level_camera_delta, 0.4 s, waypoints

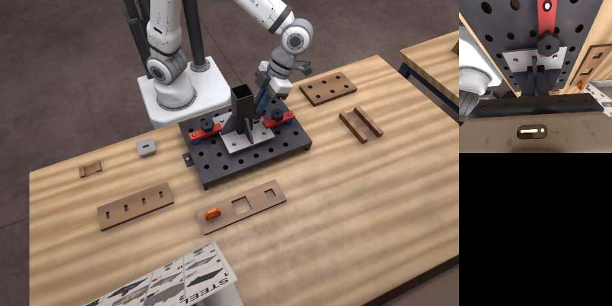R 57 608 566, -39 91 -16, 38 0 -93, 7. Base. Camera 1522, -4 83 55, 100 5 0

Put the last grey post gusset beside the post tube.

R500504499500500500493
